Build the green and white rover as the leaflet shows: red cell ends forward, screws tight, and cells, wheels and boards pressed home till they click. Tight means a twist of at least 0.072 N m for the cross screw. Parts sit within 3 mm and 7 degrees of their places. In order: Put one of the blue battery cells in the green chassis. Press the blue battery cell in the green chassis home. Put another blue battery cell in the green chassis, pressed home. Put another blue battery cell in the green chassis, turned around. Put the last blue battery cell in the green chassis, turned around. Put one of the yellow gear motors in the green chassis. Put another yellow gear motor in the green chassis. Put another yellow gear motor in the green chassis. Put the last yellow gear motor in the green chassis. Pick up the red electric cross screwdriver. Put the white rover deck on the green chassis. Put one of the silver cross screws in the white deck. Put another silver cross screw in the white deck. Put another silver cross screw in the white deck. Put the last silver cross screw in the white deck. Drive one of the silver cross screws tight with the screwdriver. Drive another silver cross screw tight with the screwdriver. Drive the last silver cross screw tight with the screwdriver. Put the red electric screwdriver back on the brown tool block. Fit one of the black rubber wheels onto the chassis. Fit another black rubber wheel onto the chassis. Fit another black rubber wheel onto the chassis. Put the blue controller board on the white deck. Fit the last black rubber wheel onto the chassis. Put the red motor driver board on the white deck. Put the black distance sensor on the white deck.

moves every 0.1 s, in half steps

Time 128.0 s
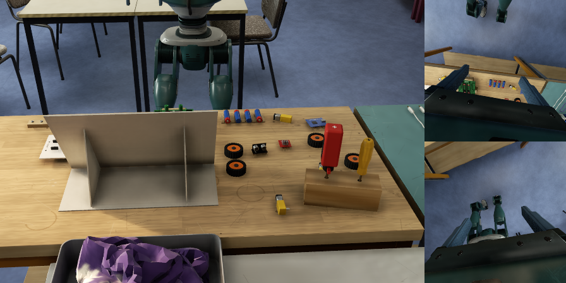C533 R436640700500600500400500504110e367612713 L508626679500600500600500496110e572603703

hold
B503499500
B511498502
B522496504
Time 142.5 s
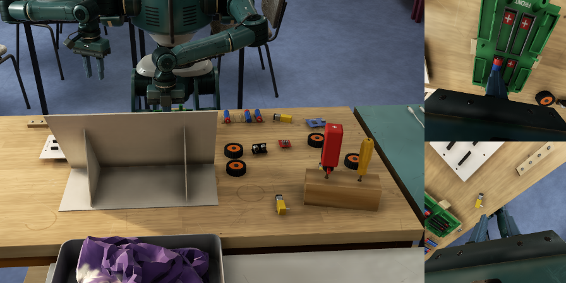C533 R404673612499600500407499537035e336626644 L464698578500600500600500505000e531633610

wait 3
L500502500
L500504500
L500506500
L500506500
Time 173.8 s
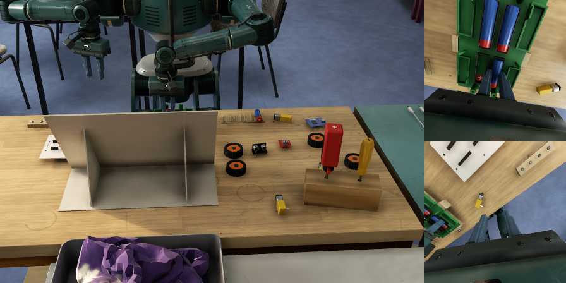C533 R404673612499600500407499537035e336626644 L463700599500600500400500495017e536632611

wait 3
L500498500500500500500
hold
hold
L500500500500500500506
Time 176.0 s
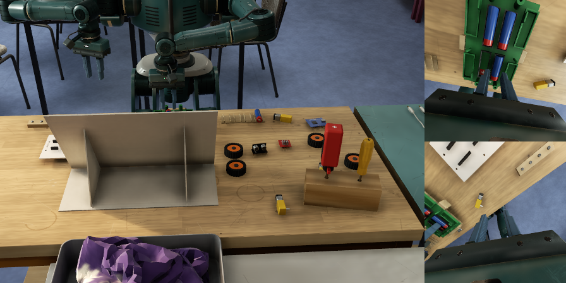C533 R404673612499600500407499537035e336626644 L465693600500600500400500495024e538628611

L565472513
L586492517
L598502517
L598502517
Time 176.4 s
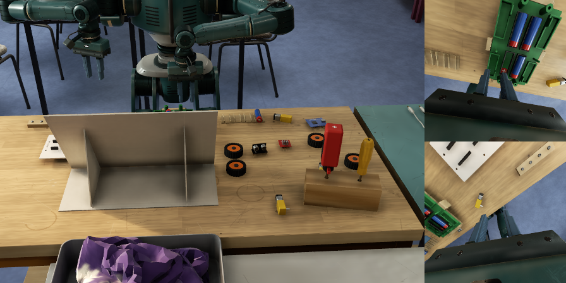C533 R404673612500600500407499537035e336626645 L481689603500600500400500495024e554625617

L598502517
L596506519
L596506519
L596504517
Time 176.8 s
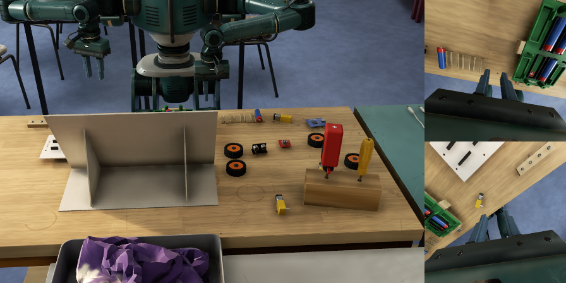C533 R404673612500600500407500537035e336626645 L501690607500600500400500495024e572626630

L596502517
L598500519
L598502521
L598506521
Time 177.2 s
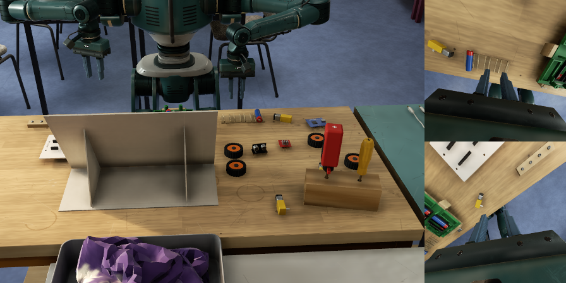C533 R404673612500600500407500537035e336626645 L522690611500600500400500495024e587627648

L588518520
L576532518
L549546511
L526552505
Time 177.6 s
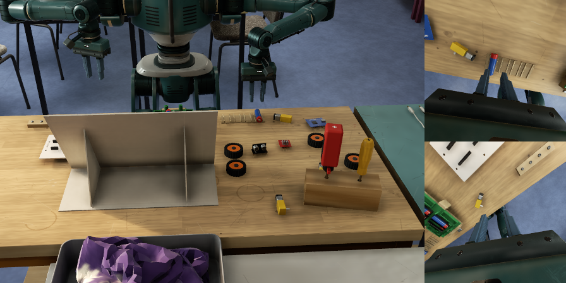C533 R404673612499600500407500537035e336626645 L538697614500600500400500495024e593630663

L508548499e500506498
L504540501
L500532500
L500530502
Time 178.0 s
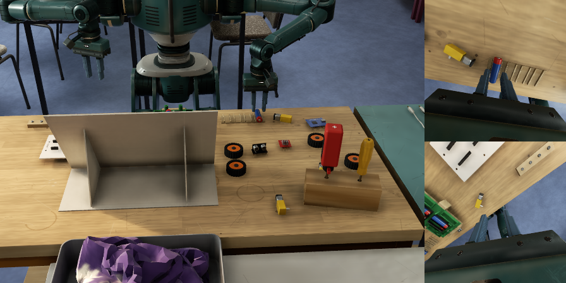C533 R404673612499600500407499537035e336626644 L539705614500600500400500495024e593632662

L500524500
L500516500
L500508500
hold
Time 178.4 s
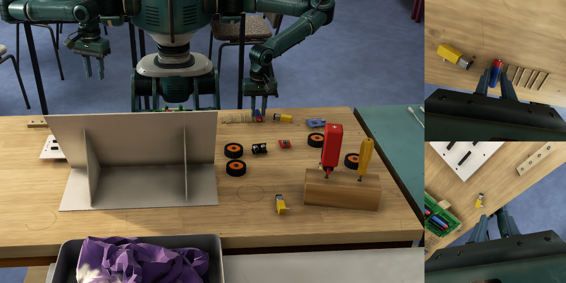C533 R404673612499600500407499537035e336626644 L539709615500600500400500495024e593633661

L500500500
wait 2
L500500500500500500496
hold
L500500500500500500496
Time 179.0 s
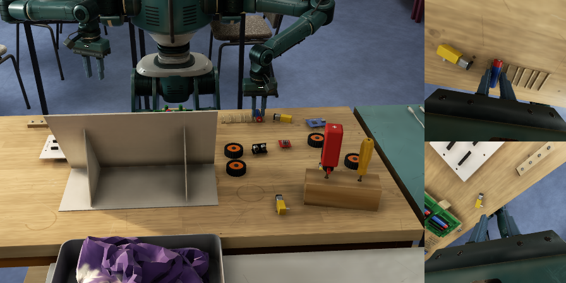C533 R404673612499600500407499537035e336626644 L539709615500600500400500495020e593633661

hold
L500500500500500500496
hold
L500500500500500500496
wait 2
L500492500
L500484500
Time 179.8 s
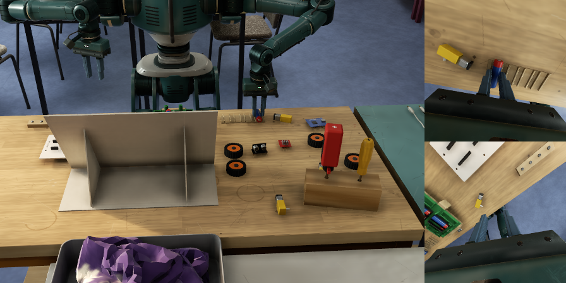C533 R404673612499600500407499537035e336626644 L539709615500600500400500495017e593633662

L500470500
L500462500500502500500
L500452500500514500500
L500450500502526500500
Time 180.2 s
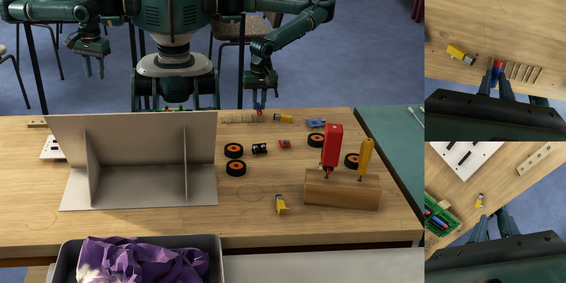C533 R404673612499600500407499537035e336626644 L539701615500600500400500499017e593631663

L498448498500534500500
L496452497500536500500
L489460496500538500500
L479470494502538500500
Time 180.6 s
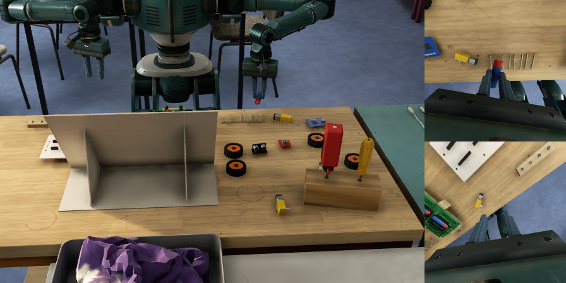C533 R404673612499600500407499537035e336626644 L538691614500600500403500524017e594629663

L475480493500538500500e490486476
L475488493500538500500
L472492495500538500500
L468494494500538500500
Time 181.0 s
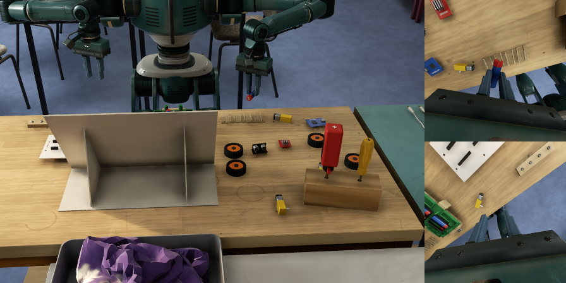C533 R404673612499600500407499537035e336626644 L532688613500600500414500550017e591627658

L465496494500538502500
L463496493500538502500
L463498491500538500500
L463498491500536500500
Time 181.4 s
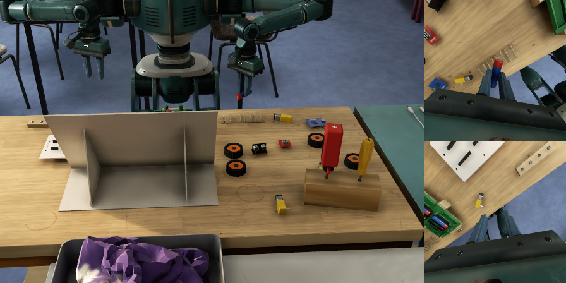C533 R404673612499600500407499537035e336626644 L525687611500600500431500572017e588626651

L463498491500538500500
L463496491500538500500e476490463
L461496491500538500500e476488463
L461498491500538500500
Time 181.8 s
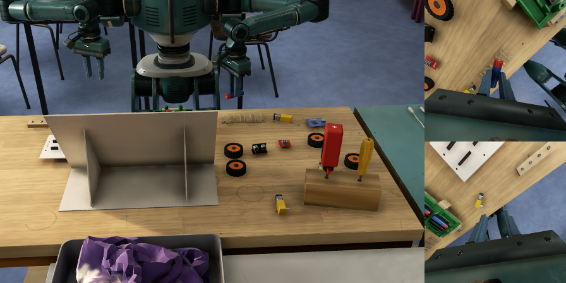C533 R404673612499600500407499537035e336626644 L517687609500600500453500588017e583624643

L463498491500538500500
L465496490500538502500
L465496492500538502500
L465498494500538500500
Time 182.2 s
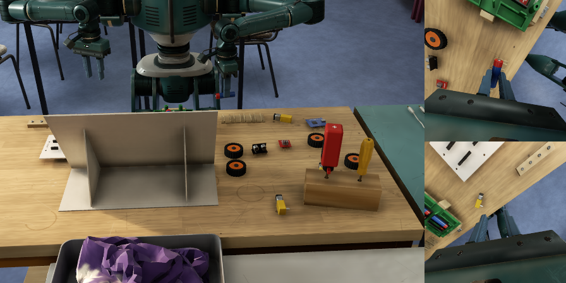C533 R404673612499600500407499537035e336626644 L509686607499600500480500598017e578624636

L467498494500538500500
L471498493500534500500
L482500497500522500500
hold
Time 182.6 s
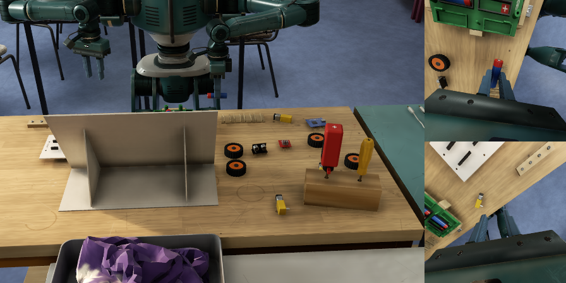C533 R404673612499600500407499537035e336626644 L503686606500600500503500600017e573624631

L500500500
hold
L498500500500502500500
L489500496500516500500
L477500494500530500500
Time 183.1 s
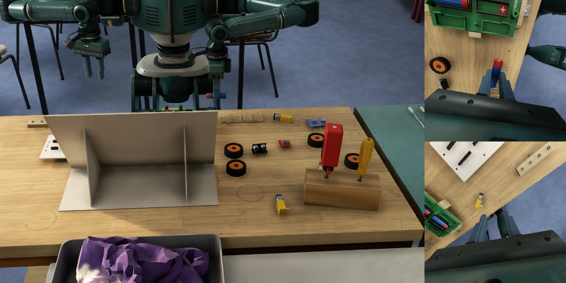C533 R404673612499600500407499537035e336626644 L502686606500600500508500600017e573624631

L471500493500536500500e475494479
L472502495500538500500e477494482
L472502495500538500500
L470502495500538500500
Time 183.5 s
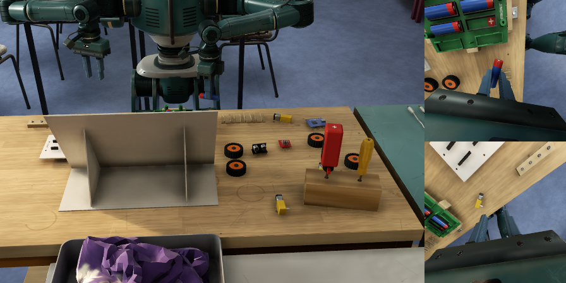C533 R404673612499600500407499537035e337627644 L496686604500600500535500594017e567623626

L471502493500538500500
L473502493500538502500
L473500493500538502500
L473500493500538500500
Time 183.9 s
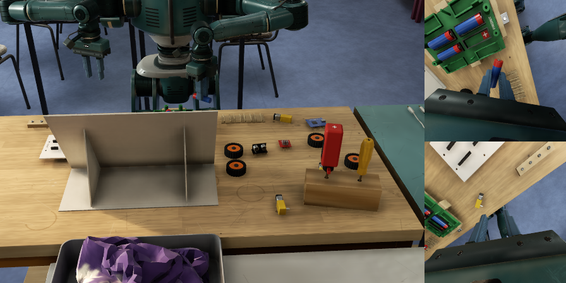C533 R404673612499600500407499537035e337627644 L490687603500600500559500581017e563624623

L471500493500538500500
L470500495500538500500
L470500495500538500500
L472502495500538500500
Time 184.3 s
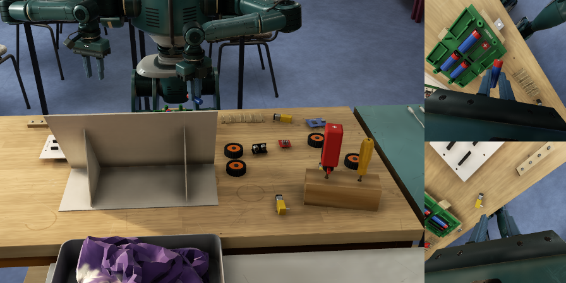C533 R404673612499600500407499537035e337627644 L484687602500600501579500561017e557625619

L473502493500538500500
L473500493498538500500
L471498493498538500500e472494487
L471500493500538500500e473492489
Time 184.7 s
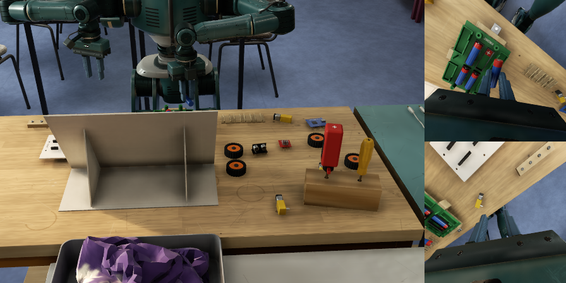C533 R404673612499600500407499537035e337626644 L478687600501600500593500537017e551625616

Re499498504 L473502493500536500500e476500488
L474508495500536500500e477508490
L476514496500532502500e477508490
Re500502500 L480526497500526500500
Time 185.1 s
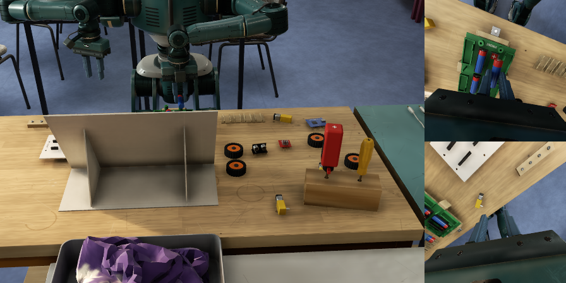C533 R404673612499600500407499537035e336626644 L472689599500600500599500512017e546625614

L488534498500514500500
L496540499
L498530500e496508497
Re500498500 L500522502
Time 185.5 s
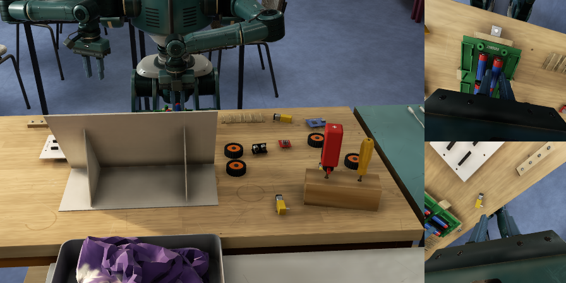C533 R404673612499600500407499537035e336626644 L471696599501600500600499505017e544630613

hold
hold
hold
L500500500
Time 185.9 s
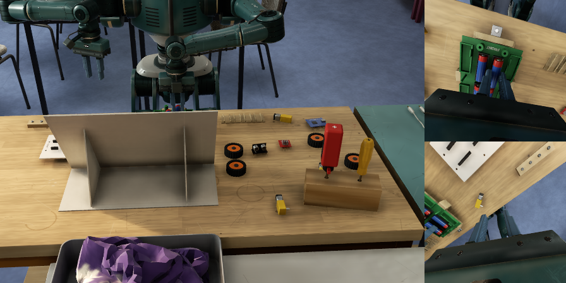C533 R404673612499600500407499537035e336626644 L471697599500600500600500505017e544630613

hold
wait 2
L500502500500502500492
L500504500
L500508498
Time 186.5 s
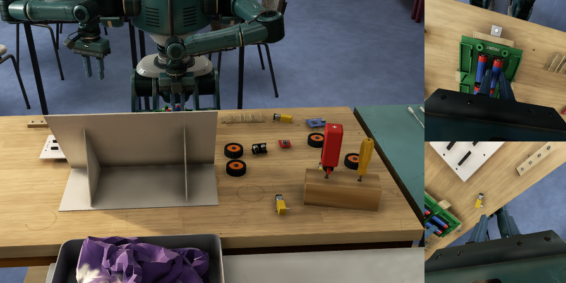C533 R404673612499600500407499537035e336626644 L471697599500600500600500505016e544631613

L500510498
L500512498
L500512500
L500512500
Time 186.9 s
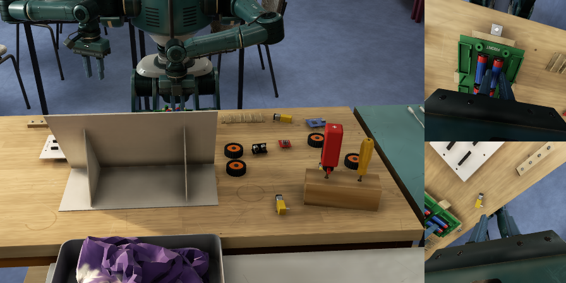C533 R404673612499600500407499537035e336626644 L471699599500600500600500505016e544632613

L500512500
L500512500
L500510500
L500510500
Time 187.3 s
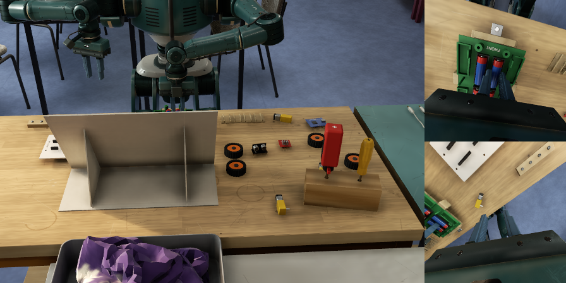C533 R404673612499600500407499537035e336626644 L471701599500600500600500505016e543632613

L500512500
hold
hold
L500512502
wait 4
L500508500
L500506500
L500502500
L500498500
hold
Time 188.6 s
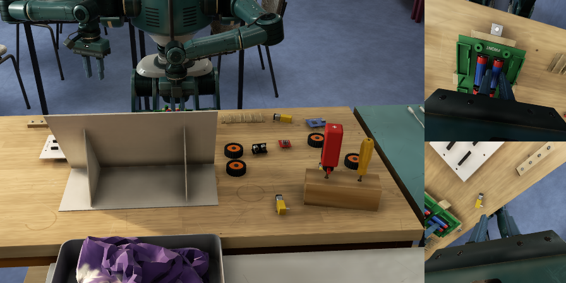C533 R404673612499600500407499537035e336626644 L471701599500600500600500505016e543633613

L500496500
L500494500
L500492500
hold
hold
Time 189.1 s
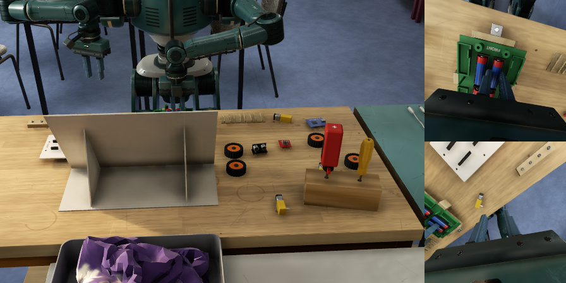C533 R404673612499600500407499537035e336626644 L471700599500600500600500505016e543632613

hold
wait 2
L500498500500500500506
L500500500
L500502500
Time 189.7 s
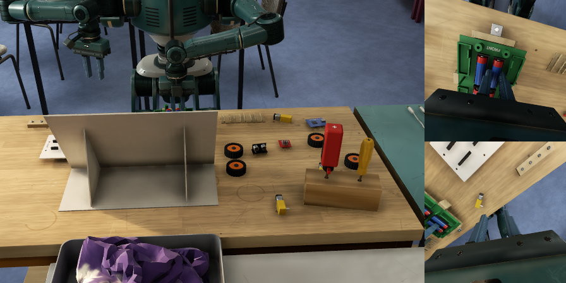C533 R404673612499600500407499537035e336626644 L471700599500600500600500505017e543632613

L500504500500500500514
L498502500500500500507
hold
hold
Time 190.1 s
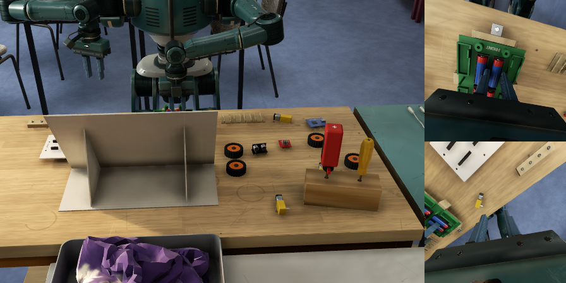C533 R404673612499600500407499537035e337626644 L470700599500600500600500505024e543632613

hold
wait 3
L502492500
L502484500
L502472498
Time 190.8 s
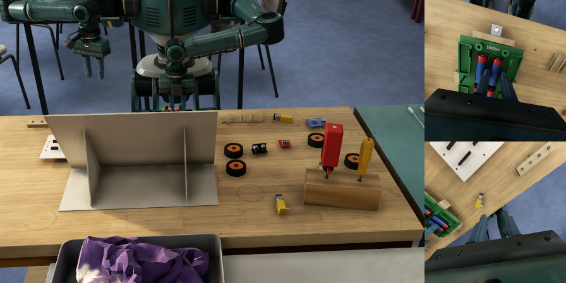C533 R404673612499600500407499537035e336626644 L471698599500600500600500505024e544632613

L504464499
L516456499
L535456500500496500500
L558470504500484500500e557476524
